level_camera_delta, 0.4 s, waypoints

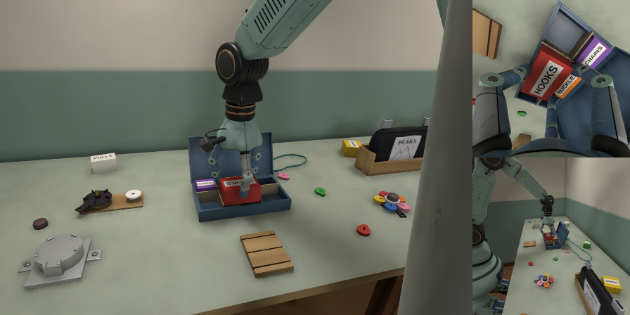R 17 319 534, 1 100 2, -27 -1 96, 67, tips 0 -43 147, 34 22 150, -35 21 151. Base. Camera 386, 2 44 90, 100 -4 0

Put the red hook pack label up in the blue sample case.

R500504500500500500485t500511498i499494500m501493500
